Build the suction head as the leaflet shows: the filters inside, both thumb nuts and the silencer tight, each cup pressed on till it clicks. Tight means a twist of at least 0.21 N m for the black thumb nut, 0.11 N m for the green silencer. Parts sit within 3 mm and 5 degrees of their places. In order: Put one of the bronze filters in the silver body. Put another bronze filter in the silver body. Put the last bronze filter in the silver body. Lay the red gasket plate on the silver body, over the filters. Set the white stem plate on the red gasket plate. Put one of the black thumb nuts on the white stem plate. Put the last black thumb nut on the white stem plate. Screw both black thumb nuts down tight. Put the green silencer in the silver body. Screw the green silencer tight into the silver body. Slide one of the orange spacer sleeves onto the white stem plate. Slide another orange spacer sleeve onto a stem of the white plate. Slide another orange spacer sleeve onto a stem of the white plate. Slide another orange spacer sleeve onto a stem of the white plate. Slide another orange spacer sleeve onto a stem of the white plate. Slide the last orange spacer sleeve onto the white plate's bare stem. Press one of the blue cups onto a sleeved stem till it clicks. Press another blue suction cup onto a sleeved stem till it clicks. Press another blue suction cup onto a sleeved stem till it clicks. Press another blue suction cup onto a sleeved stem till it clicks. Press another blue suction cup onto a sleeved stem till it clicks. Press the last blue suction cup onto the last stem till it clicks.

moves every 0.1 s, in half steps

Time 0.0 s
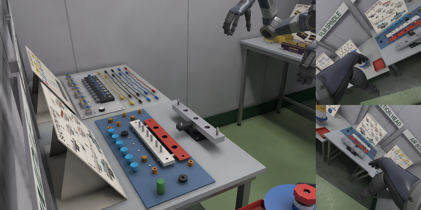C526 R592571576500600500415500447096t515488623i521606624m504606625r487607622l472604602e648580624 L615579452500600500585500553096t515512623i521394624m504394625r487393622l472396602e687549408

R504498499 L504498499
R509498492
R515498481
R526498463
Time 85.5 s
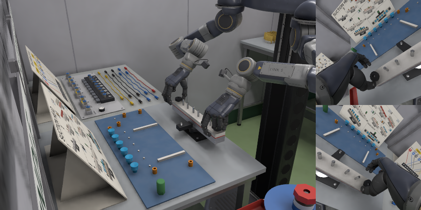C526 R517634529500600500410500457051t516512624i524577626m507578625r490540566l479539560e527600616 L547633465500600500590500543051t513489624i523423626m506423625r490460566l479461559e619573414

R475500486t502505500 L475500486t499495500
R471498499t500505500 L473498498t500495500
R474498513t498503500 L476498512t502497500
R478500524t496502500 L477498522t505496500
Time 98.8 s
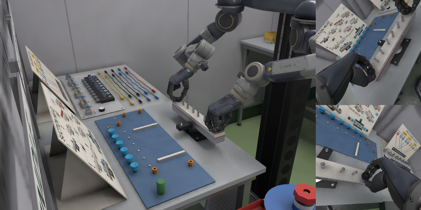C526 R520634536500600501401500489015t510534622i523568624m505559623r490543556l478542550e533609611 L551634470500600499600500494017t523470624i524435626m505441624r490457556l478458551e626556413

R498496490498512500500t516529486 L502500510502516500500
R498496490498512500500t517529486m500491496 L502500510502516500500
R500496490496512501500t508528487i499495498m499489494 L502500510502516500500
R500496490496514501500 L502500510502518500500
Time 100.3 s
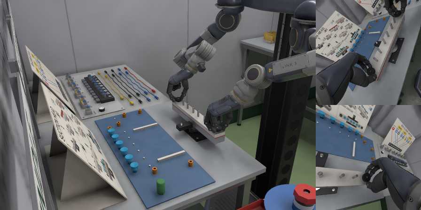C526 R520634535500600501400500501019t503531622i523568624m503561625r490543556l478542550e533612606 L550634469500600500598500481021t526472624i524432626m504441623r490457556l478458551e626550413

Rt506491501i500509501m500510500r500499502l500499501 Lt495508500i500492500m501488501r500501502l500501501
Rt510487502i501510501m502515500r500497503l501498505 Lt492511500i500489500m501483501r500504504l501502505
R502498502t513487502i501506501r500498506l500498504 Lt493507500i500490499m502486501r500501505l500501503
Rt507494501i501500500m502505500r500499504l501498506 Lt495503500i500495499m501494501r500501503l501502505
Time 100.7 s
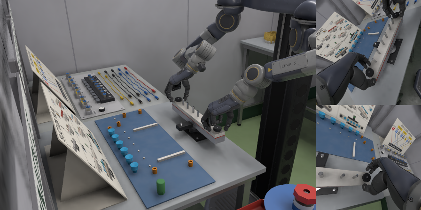C526 R520634535500600500400500501044t514517624i523577626m505576625r490540561l478540555e532612605 L551634471500600500598500480045t518482624i524421625m506423625r490459560l478459554e626550413

Rt503499500i500497500r500500503 Lt497500500i500502500m501500501r500499504l500501504
Rt500502500r500500502l501500504 Lt498499500i500504500
Ri500499500r500500502l500500502 L500498502i500504500r500499503
R502500502500484500500r500500502 L500498502498482500500r500500502l501500501e497524496
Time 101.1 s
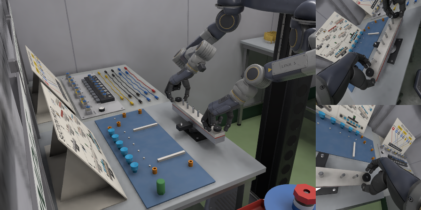C526 R520634534500600500400500499041t515518624i523575625m506575625r490540564l479539559e532612606 L550634471500600500598500482042t515481624i524424625m506425626r490458564l478460558e625550413

R500500502500452500500r500500502l500500501 L502500502498452500500
R500498502500430500500r500500502e505446590 L502498502500430500500r500501501l500500501
R502498502500424500500 L500498502500424500500r500501501l500500501
R502500502500422500500 L500500502498424500500e424582517
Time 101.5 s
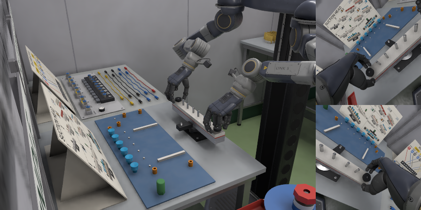C526 R520634534500600501413500451041t515519624i524575625m506575625r490540566l478539560e533602622 L551634471500600501595500531041t515481624i524425625m506425626r490459565l479461559e621568413

R502500502500422500500 L500500502498422500500
R500498502498440500500 L500500500498440498500
R500498502498472498500 L502500502500470498500
hold
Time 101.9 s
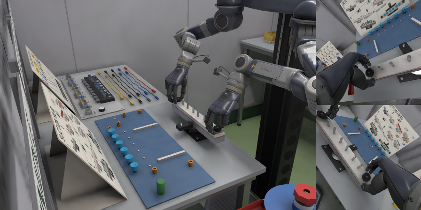C526 R520634535500600500435500424041t515519624i524575625m506575625r490540566l478539560e535591633 L550634471500600500578500562041t515481624i524425625m506425626r490460566l479461560e608580418

R504498499498500500500
hold
hold
Rt500505500i500495500m501496501 Lt500495500i500504501m500506500
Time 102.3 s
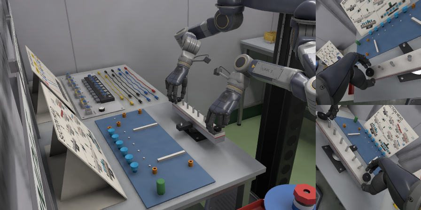C526 R520634535500600500435500424041t515519624i524575625m506575625r490540566l478539560e536591634 L550634471500600500578500562041t515481624i524425625m506425626r490460566l479461560e608580418

hold
Ri500495500m500496500 Li500505500m500501499
Rt500504500i500495500m500494500 L504500501t500496500i500506500
Ri500495500 Lt500496500i500506500
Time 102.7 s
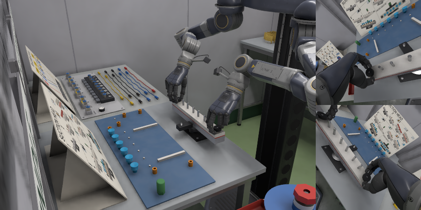C526 R520634535500600500435500424029t515524624i524568625m506568625r490540566l478539560e536591634 L550634471500600500578500562031t515476624i524432626m506426625r490460566l479461560e608580418

Rt500504500i500495500m500495500 Li500506500
Rt500504500i500499500m500494500 Lt500496500i500501499
Rt500504500m500499500 Lt500497499i499504499m500501500
Rt500506499i499495499m500497499 Lt500493498i499506498m500503499r500500499l500500499
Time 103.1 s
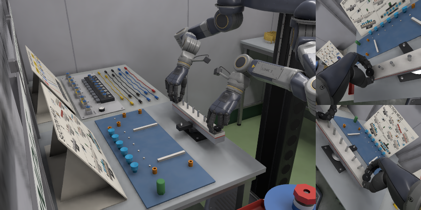C526 R520634535500600500435500424024t515527625i524567626m506566626r490540566l478539560e536591634 L551634471500600500578500562028t515473624i524434625m506427625r490460566l479461560e608580418

Rt501518495i499488497m499491496r500500498l501500498 Lt500492498i499506499m500504499r500500498l500500498
Rt502525491i498485495m499487494r500500497 Lt500492498r500500497l500500497
Rl501500497 Lt501491498i499506499m500503500
R502500502500506500500t502526491i498484495m500487495r500500497 L502498500500508500500t501489498i499507499r500499498e504486497
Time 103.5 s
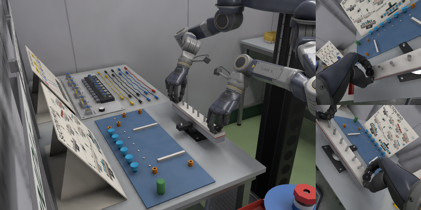C526 R520634535500600500434500425020t515529624i524565625m506564625r490540563l479539557e536591634 L551634471500600500579500562024t515473624i523435626m506431624r490460563l478461557e608580418

R502498500500520500500t503526490r500500497l501500497e493514485 L502498500500520500500t501488497i499508498m500503500l501499499e518474489
R502498500500530500500t503527490i497483495m500487495 L502500500500530500500t501486497i499509498m500503500r500499499l501499499
R502500500500532500500t504529489m499486494r500500497l500500498 L500500500500534500500t501485496i499511497m500504499r500500499
R502500502500534500500t506530488i496483494m499485493l500500498 L502500500500534502500t500483496l500500499
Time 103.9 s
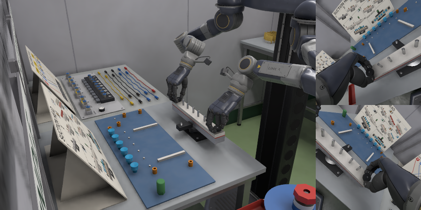C526 R520634534500600499420500440020t511529624i524564626m506564625r490540560l479539554e535596629 L551634471500600500590500543022t517472624i523435626m506434624r490459561l479460556e614575415

R500500502502534500500r500501497l500500498 L502500500500532502500t499482495i499512497m500503499r500500499l500500499
R500500502502532502500t510533486i497482493m500483492l500501498 L500500502500532500500t497481494i499513496m500503499l500500499e531462489
R500498502500534502500t512534485i497482493m499482492 L500500502500534500500t496481494i498515496r500500499l500500499
R501498504500534500500r500501499l500501499 L500500500500534500500t496480494m500505499
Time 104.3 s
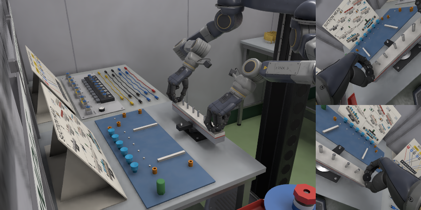C526 R520634534500600500408499462018t508530623i524562625m506564625r490541557l479540552e534603621 L550634471500600500598500519020t518470624i524437626m506434624r490459560l479460555e621567413

R501500504500534500500t515534485l500501499e491522459 L502498498500532500500t496479493m500507498r499499499l500500499
R500498502502534500500 L501498496500532500500
R500498502502534500500i496481493r499501499l500501499 L501500496500532500500t496478492i498513495m500507497r500499499
R502500500500534500500 L501500496500532500500t495477491m500507497r500500499l500500499
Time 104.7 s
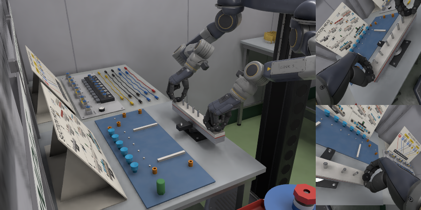C526 R520634535500600500401500486018t511530624i524563625m505562625r490542556l478541551e532608612 L551634471500600500600500495018t520469624i524437626m506435624r490458559l478460554e626559413

R502500500500534500500 L501500496500534500500e499440504
R502500502500526500500t514535484m500484492r500501500 L499500496498526500500t492476491i498515495m500508497r500500499l500499499
L500498498498512500500
R502498502502504500500t518535484 Lt489475490i498517494r500499499
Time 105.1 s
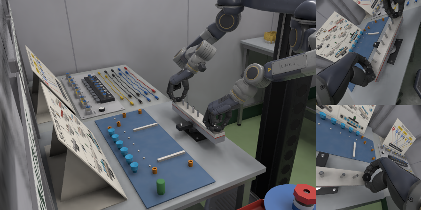C526 R520634535500600500400500500018t510530624i524563625m505563625r490543556l478542551e532612606 L551634471500600500598500480017t522468624i524437626m506436624r490458558l478459553e625551413

Lt489474489m500508497l501500499
Lt489473488
Lt489472487i497517493m501509496r500500499
L499500494t490471487m501511496
hold
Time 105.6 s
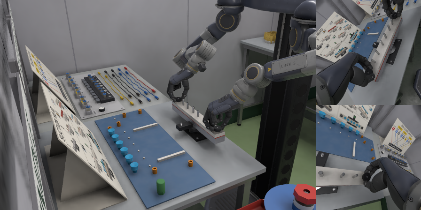C526 R520634535500600500400500500018t512530624i524564626m505562625r490543556l478542551e532612606 L551634472500600500598500480015t520468624i524440625m505434624r490458557l479459552e625551413

Rt515535484i496479492 Lt490470486m500513494r500499499l500499499
R500498498
hold
R500498498
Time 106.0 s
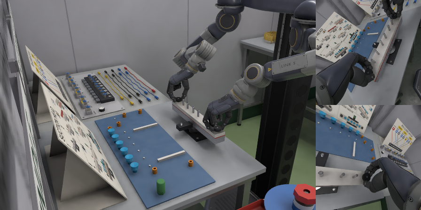C526 R520634535500600500400500500019t513529624i523564626m504562625r490543556l478542551e532612606 L551634472500600500598500480015t520468624i524440624m505434624r490457556l478458551e625551413

Lt489470486i497514495
hold
Rt512527489i498484494m501489495 Lt496477491i498511496m501510496
R500500498t504510498i499494499m500496499 Lt496492498i499503499m501504499
Rt500499500i500501500m500501500 L499500492t500501500i500499500m500499500
Rt500498500i500503500m499502500 Lt499502500i499498500m500498500
R502498498t501498500i500504500m500503500 Lt499503500i500497500m500497500
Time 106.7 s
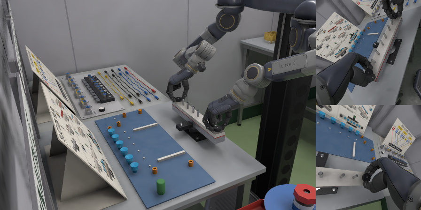C526 R520634535500600500400500500023t512526624i523565626m504563625r490543556l478542551e532612605 L551634472500600500598500480019t521470624i525439625m505433624r490457556l478458551e625550413

R502496500t502497500i500504500m500504500 L499498494t498503500i500496500m500496500
R502492500t503491500i500509500m501510500r500499502l500498504 L499492494t496511500i500488500m500490501r500502504l501502502
R498478502500496500500t503491500m501509500r500498506l500499503 L497480494500498500500t494512500i499487500m501493501r500501504l500501503
R491464506500492500500t502495500i500505500r500499504l501498506 L492470491500494500500t493511500i499491500m501497501r500502506l500502506
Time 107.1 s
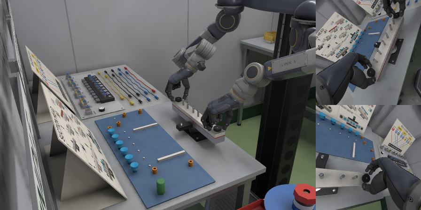C526 R519632534500600501400500500040t514519624i523574626m505572625r490541559l478540554e531611605 L550632470500600500598500480039t518480624i525427625m505425625r490458559l479459553e625548413

R465456518500486500500t501500500m501503500e485472529 L473468470500490500500t497503500i499498500r500500504l500501504e503480504
R438452531500480500500m501501500r500500502l500500503e491462556 L451474447500486500500t499498500e502502500
R419458538500476500500l500500502e504462570 L436482434500482500500t501497500r500500502l500500502e494514499
R410470542500472500500r500500502e519468574 L431492428500478500500e480510499
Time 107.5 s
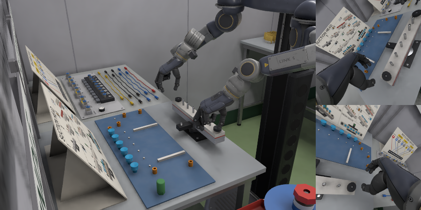C526 R507622540500600501401500486042t515518624i523575626m506575625r490541562l478539558e530604614 L540627460500600500600500491042t515482624i524425625m506425625r490459563l478460557e625546414

R406480544498472500500r500500502e528474568 L431498424500476500500r500500502l500500502e467506499
R410488544498472502500r500500502l501500501e528478556 L431500424500474500500r500501501e462508500
R421500538498474502500r500500502e523484541 L431502424498472502500r500501501e458514501
R436508529498478500500 L431506424498472502500e452514504
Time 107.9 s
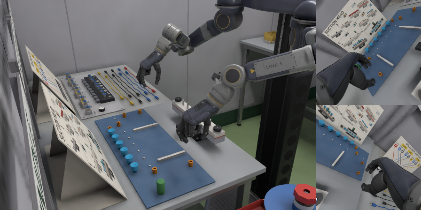C526 R487620549500600500406500465042t515518624i523575626m506575625r490541565l479539559e535599627 L524627443500600500599500510041t515482624i524425625m506425625r490459565l478460559e618548414

R459514519500484500500r500499501 L431508424500472500500
R480518512500490502500r500499501 L432512424500474500500
R493512505 L433516426498476502500
L435518430498476502500e443526514
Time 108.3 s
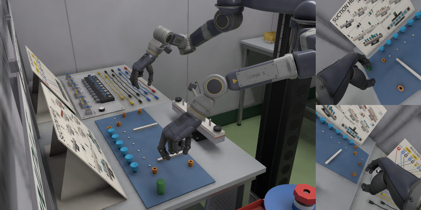C526 R481623551500600500410500457042t515518624i523575626m506575625r490540566l479539559e538599629 L509630426500600501596499530041t515482624i524425625m506425625r490460566l478460559e607553415

L445518438498480500500e446524515
L457520450498484500500e456522516
L472520468498488502500
L485516484498492502500
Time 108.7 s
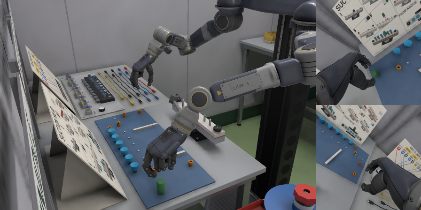C526 R481623552500600500409500458042t515518624i523575626m506575625r490540566l479539559e537600629 L499635415501600500591499542041t515482624i524425625m506425625r490460566l478460559e597558418

R502496500500498500500 L495506495
L502504500
hold
hold
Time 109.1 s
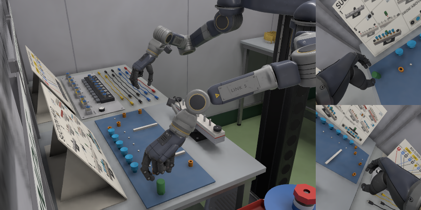C526 R481623551500600500410500457042t515518624i523575626m506575625r490540566l479539559e537600629 L498636414500600500590500543041t515482624i524425625m506425625r490460566l478460559e596559419

hold
hold
R504500501
L502496500
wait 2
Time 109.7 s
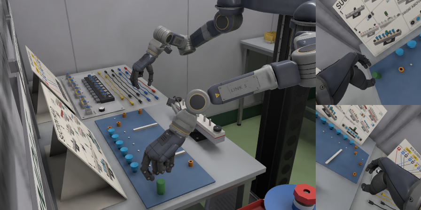C526 R481623551500600500410500457042t515518624i523575626m506575625r490540566l479539559e537600629 L498635414500600500590500543041t515482624i524425625m506425625r490460566l478460559e596559419

L502498502
hold
L502506502t500497500i500501500m500501500
L502518502t501490499i499505500m500505499r500500499l501500499
L504528501t500496500i500502500m500502500r499500500l501501500
L504532499t500489498i499506499m500506499r500500498l501500499
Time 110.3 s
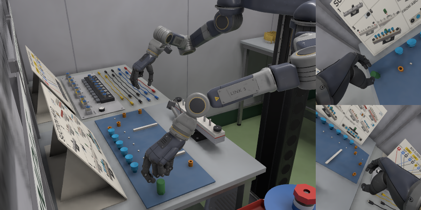C526 R481623552500600500410500457042t515518624i523575626m506575625r490540566l479539559e537600629 L498639414500600500590500543032t516475624i523428625m506428625r490460565l479461559e596561419

L502530500t499504500i500499500m500499500r500500501l500500501
L502522502m500498501l500500501
L502514502t500507501
hold
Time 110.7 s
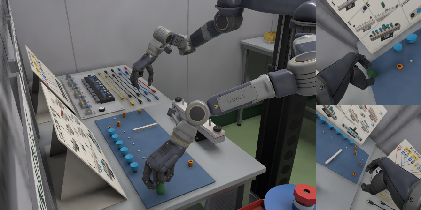C526 R481623551500600500410500457042t515518624i523575626m506575625r490540566l479539559e537600629 L498644414500600500590500543036t515478624i523428625m506427625r490460566l479461559e595565419

hold
hold
Rt500505500i501494500m500495500 Lt500495500i500504500m500506500
hold
Rt500505500i500494499m500495500 Lt500495500i500504500m500506499
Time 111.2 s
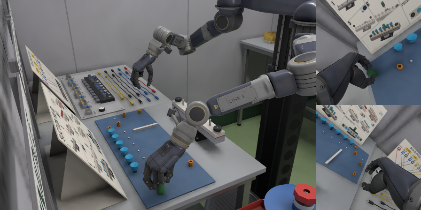C526 R481623552500600500410500457033t515522624i524570626m506570625r490540566l479539559e537600629 L498645414500600500590500543028t515475624i523431625m506432626r490460566l479461560e595565419

Rt500501500m500499500 Lt500496500i500504500m500506499
Rt500506499i499496499m500497499r500500499l500500499 Lt500496500i500504500m500505500
Rt500501500i500499500m500499500r500501500l500500501 Lt500496500i500504500m500504500
Rt500506499i500498500m500497499r500500499l500500499 Lt500496500i500504500m500504500
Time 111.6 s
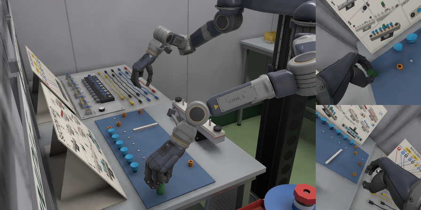C526 R481623552500600500410500457026t515526624i523567625m506568625r490540566l479539559e537600629 L498645414500600500590500543020t515472624i523435625m506437625r490460566l479461560e595565419

Rt500501500i500501500m500500501r500500501l500500501 Lt500501500i500504500m501500500
Rt500499500i500502500 Li500505500m500499500
Lt500494499i500501500m500503499
Lt501487497i500502499m499506498r500500497l500500498
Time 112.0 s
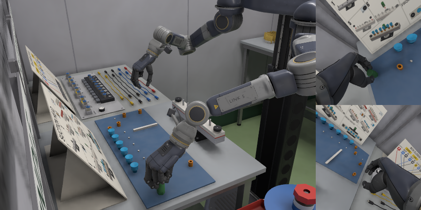C526 R481623552500600500410500457027t515526624i523568625m506568626r490540566l479539560e537600629 L498644414500600500590500543019t515472625i524437626m506438625r490460566l479461560e595565419

Lt501489498m500505499l501500497
R500506498 L503490504t501490497i499504498m500504498r500500497
R496518490 L505476505500498500500m500505498r500500497l501499497e500480500
R489534482e495514485 L508464521500496500500r500500497
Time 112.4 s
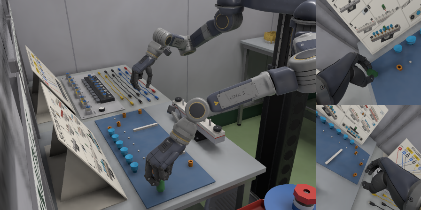C526 R480626550500600500410500457028t515526624i523568625m506568626r490540566l479539560e538600629 L498641415500600500590500544018t516470624i524437625m506438625r490460562l479460556e596563419

R484552474e492524477 L514458548500494500500r500500497l500500498e500464500
R484560474e494526477 L522462573500492500500t500490498r500500497l500500498e498462502
R484554478e501518480 L525464587500490500500t500489497i499505499m500506498l500500498e493464505
R491546485e503516483 L526472595500488500500t501488497i499506499r500499497l500499498e485476509
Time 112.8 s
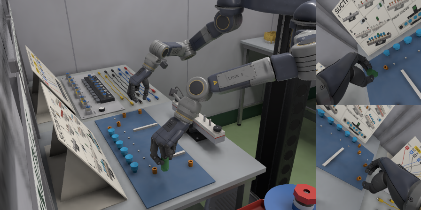C526 R476638545500600500410500457028t515526624i523568625m506568626r490540566l479539560e537605624 L502633432500600500587500550018t515470624i523437625m506438625r490460559l479460553e596555419

R497532492 L527474599500486500500t501486496i499507498m500507497l500499498e478482512
R500518498 L529480599500484498500e466488518
L528482597500484498500r499499499l500499499e459488523
L527484599502484500500i499506498e456492526
